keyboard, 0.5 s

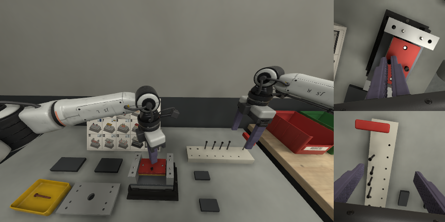R 327 347 364, 0 100 0, -3 0 -100, 102. L -54 387 280, 0 100 1, 47 1 -88, 8. Base. Camera 526, 0 51 86, 100 0 0

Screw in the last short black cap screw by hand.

L> w1 z15
